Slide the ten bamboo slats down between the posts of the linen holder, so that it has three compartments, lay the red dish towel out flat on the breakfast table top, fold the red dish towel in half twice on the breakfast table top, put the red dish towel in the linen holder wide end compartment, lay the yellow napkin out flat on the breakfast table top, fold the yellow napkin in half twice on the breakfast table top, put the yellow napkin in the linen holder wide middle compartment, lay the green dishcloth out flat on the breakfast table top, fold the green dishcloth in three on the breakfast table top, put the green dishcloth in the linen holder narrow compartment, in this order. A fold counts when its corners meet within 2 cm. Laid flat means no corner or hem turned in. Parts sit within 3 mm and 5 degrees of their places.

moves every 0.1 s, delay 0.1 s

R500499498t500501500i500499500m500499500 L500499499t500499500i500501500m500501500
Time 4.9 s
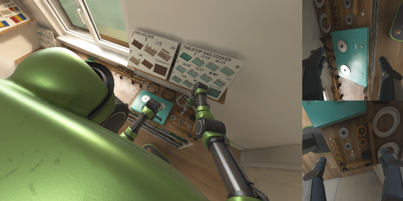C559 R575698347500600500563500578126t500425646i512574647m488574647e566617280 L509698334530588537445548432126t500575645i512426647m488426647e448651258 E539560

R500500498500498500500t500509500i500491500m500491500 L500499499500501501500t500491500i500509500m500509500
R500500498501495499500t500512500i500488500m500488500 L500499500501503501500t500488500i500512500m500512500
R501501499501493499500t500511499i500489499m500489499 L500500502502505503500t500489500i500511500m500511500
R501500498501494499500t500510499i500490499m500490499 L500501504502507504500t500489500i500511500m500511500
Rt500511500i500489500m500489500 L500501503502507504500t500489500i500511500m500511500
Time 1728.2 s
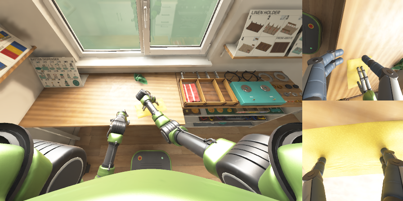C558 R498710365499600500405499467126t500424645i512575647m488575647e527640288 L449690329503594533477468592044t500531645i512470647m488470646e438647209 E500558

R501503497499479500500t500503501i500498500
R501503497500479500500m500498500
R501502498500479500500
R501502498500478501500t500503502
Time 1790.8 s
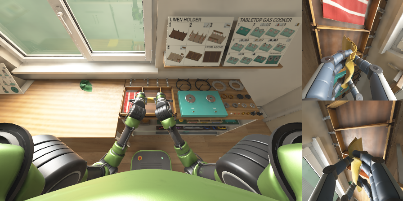C558 R510660356488581558493557418000t500496646i512508647m488508648e558654240 L486660357513581557493443582000t500503646i512491647m488490647e440654239 E500558

hold
hold
hold
hold
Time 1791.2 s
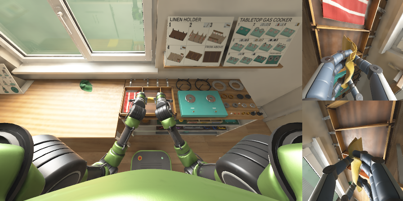C558 R510661356488581558493557418000t500496646i512508647m488508648e557654240 L485660357513581557493443582000t500503646i512491647m488490647e440654239 E500558

hold
hold
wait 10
R501499502 L500499503
R502499507499500500500 L500499507499501500500
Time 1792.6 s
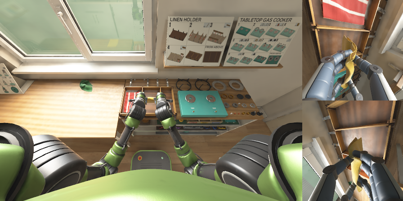C558 R510661356488581558493557418000t500496646i512508647m488508648e557654240 L486660357513581557493443582000t500503646i512491647m488490647e440654239 E500558

R502500514 L501499515
R503501520498501500500 L502500521498501501500
R503502526498501500500 L502501526498501501500
R503502530498501500500 L503501530498501501500
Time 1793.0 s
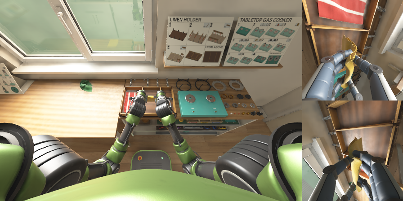C558 R511661361488582556493556417000t500496646i512508647m488508648e555654243 L486660362513582556494444583000t500503646i512491647m488490647e442654243 E500558

R502502533498500500500 L502503533498501500500
R501502535497500500500 L502505535497501500500
R502505538497500500500 L502508539497501500500
R502509541497500500500 L502510541497501500500
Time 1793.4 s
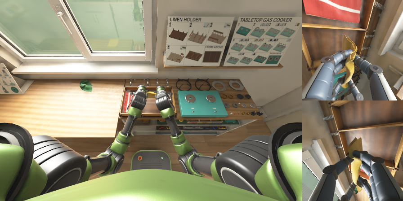C558 R511662372488583554493553416000t500496646i512508647m488508648e551654251 L487662372513584553495447584000t500503646i512491647m488490647e446654252 E500558

R502513541497499500500 L502513541497501500500
R500515540497499500500 L501514539497501500500
R501516538497499500500 L500516536497500500500
R501517535497500500500 L499517533497500500500
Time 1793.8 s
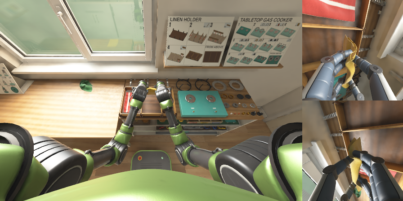C558 R511666384488585551493550414000t500496646i512508647m488508648e547653262 L487666385514585550496450587000t500503646i512491647m488490647e450652263 E500558

R502518531497500500500 L500518529497500500500
R501518527497500500500 L500518526497501500500
R501517521 L501516520497501500500
R502514515498500500500 L500513515
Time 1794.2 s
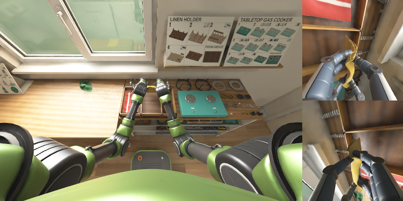C558 R512672394488587547494547412000t500496646i512508647m488508648e545650271 L487672394514587547496453588000t500503646i512491647m488490647e453650272 E500558

L500508508
R501504503
hold
hold
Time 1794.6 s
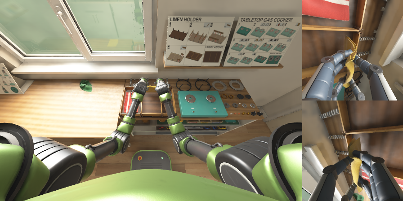C558 R512675397488588546493546411000t500496646i512508647m488508648e544649275 L487675397514588545497454589000t500503646i512491647m488490647e453649275 E500558

R500499499
hold
hold
hold
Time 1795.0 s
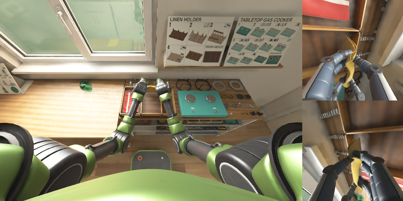C558 R512675398488588546493546411000t500496646i512508647m488508648e544649275 L487675397514588546497454589000t500503646i512491647m488490647e453649275 E500558

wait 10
R499502498 L499503499
R499505498 L499506498
R498510495501500500500 L498512496
R498513493 L498515493501499500500
R498515490 L498516490
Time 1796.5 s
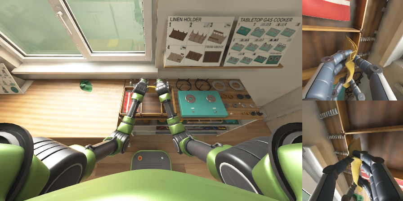C558 R512677397488588546493546411000t500496646i512508647m488508648e544649274 L487677397514588546497454589000t500503646i512491647m488490647e453649275 E500558

R498515488501500500500 L499516487
R499515484 L500515485501500500500
R500515482 L501515482
R500514480 L501515480
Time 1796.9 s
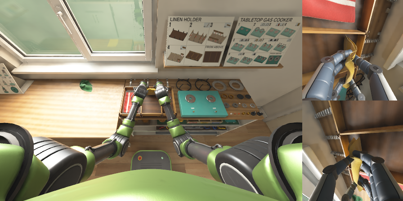C558 R511682394488587547493547412000t500496646i512508647m488508648e545650271 L487682394514588546496454589000t500503646i512491647m488490647e452650271 E500558

R500514479 L500515479499500500500
R500515479499499500500 L500515479
R500517478 L499516479498500500500
R499519477498499500500 L499518477498501500500
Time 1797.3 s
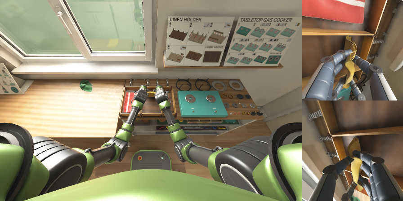C558 R511687388488587547494547412000t500496646i512508647m488508648e546652265 L487687388514588546496454589000t500503646i512491647m488490647e451652265 E500558

R498520475497500500500 L498520476497501500500
R498521474496500500500 L498521475497501500500
R499522474496500500500 L498521475496500500500
R500521476495499500500 L499520476495500500500
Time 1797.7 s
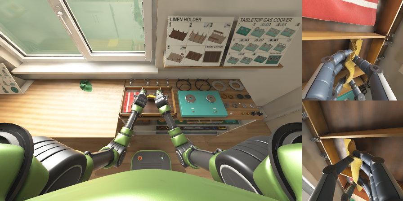C558 R511693381488589544494544410000t500496646i512508647m488508648e548653260 L486693381514589544497456590000t500503646i512491647m488490647e449653260 E500558

R501519479494499500500 L499518478494501500500
R502516482493499500500 L499517481493501500500
R501515484493499500500 L499516484493501500500
R500513486492499500500 L499513487492501500500
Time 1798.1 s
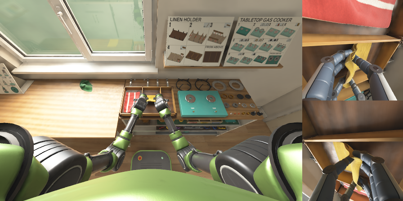C558 R511699374487591539495539408000t500496646i512508647m488508648e549654256 L486699374514591538498462592000t500503646i512491647m488490647e447654256 E500558

R499511488492499500500 L499511489492501501500
R500507491493499500500 L499507491493501501500
R500504494494499500500 L499504493494501500500
hold
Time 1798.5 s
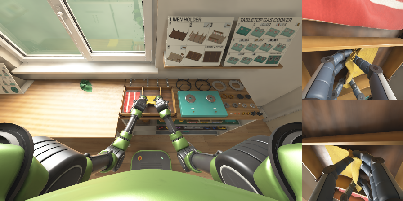C558 R511703370487594531496531405000t500496646i512508647m488508648e550654256 L486704370514594531499469595000t500503646i512491647m488490647e447654256 E500558

L500500498
hold
L500500499
hold
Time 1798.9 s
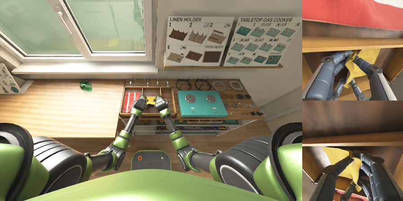C558 R511704369487595528496528404000t500496646i512508647m488508648e549654256 L486704369515595527499472596000t500503646i512491647m488490647e448654256 E500558

hold
hold
hold
L499499498
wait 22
R500500499499500500500t500531478 L500500499499500501500
R500500499498500500500t500523484i500482490m500479488 L500500499498500501500t500478485i500519490m500519490
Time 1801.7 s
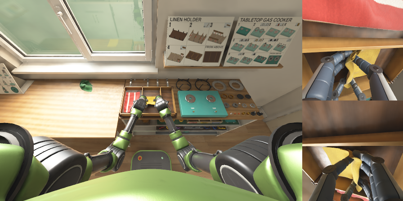C558 R511704369487595528496528404000t500496646i512508647m488508648e549654256 L486704369515595527499473596000t500503646i512491647m488490647e447654256 E500558

R500499498496499500500t500497496i500504498m500502497 L500500498496501501500t500504497i500497497m500497497
R501499497494499500500t500476500i500523500m500525499 L500500497494501500500t500524500i500477499m500477499
R501498495491499500500t500470501i500529501m500524500 L500499495492501500500t500530501i500471500m500474500
R501498494490499501500t500469501i500526501m500527500 L500498493489501500500t500532501i500474501m500475501
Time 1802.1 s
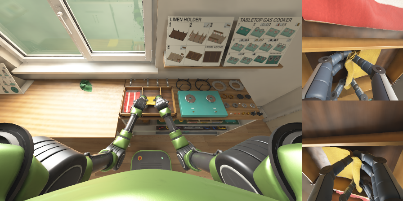C558 R511704369487596525497524403006t500490644i512513646m488513647e549654257 L486704369514596524500476597007t500509644i512486646m488485646e448654257 E500558

R500497493488498501500t500483499i500514499m500514499 L500497493488502500500t500518500i500487500m500487500
R500497493488498500500t500493499i500505499 L500496494488502500500t500508500m500495500
R500496494488498500500 L500495495488502500500i500499500
R499495496489498500500 L501493497489502501500
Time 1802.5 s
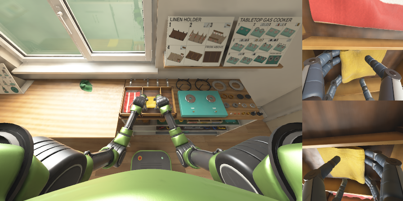C558 R511704367486598513498513401060t500461645i512538646m488538647e548653261 L486704366514598512501488599060t500539646i512462647m488462647e449653261 E500558

R499494497491499500500 L501492498491501501500
R499494498493499500500 L501493498494501501500
L501495498496500500500
L500497498
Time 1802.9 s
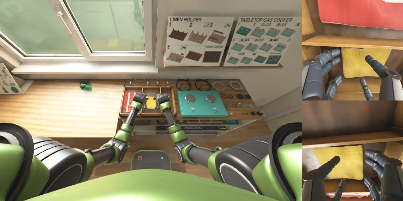C558 R511702365486599502500502400060t500461645i512538646m488538646e547652265 L486702365514599502503498600061t500540646i512462647m488462647e450652265 E500558

hold
hold
hold
R500495501 L499495501
R499490502 L499491502
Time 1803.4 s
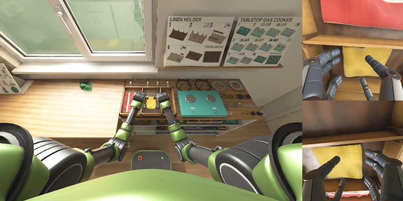C558 R511702365486599500500500400060t500461645i512538646m488538646e547652266 L486701365514599500503500600061t500540646i512462647m488462647e450652266 E500558

R500483505 L499484505
R501479508 L500480508
R502478511 L501478511
R504479514 L503479514
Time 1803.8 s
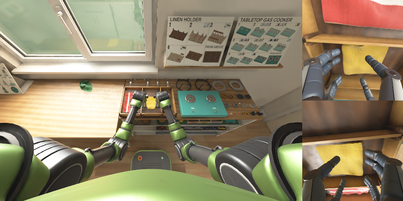C558 R511698367486599500500500400060t500461645i512538646m488538646e546651267 L486698367514599500503500600061t500540646i512462647m488462647e451651267 E500558

R505481518 L504482518
R507482522 L506483523
R508485526 L507487528
R509488529 L508488531
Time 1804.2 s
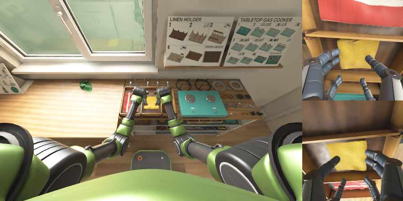C558 R512692372486599500500500400060t500461645i512538646m488538646e545650273 L487692372514599500503500600061t500540646i512462647m488462647e452650273 E500558

R508492527 L508491528
R506494522 L506493522
R504496514 L504496513
hold
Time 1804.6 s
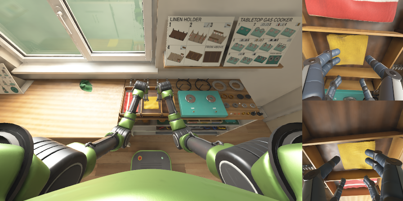C558 R514689381486599500500500400060t500461645i512538646m488538646e544647280 L489689381514599499503500600061t500540646i512462647m488462647e455646282 E500558

hold
hold
hold
R501495497501501500500 L494494497501500500500
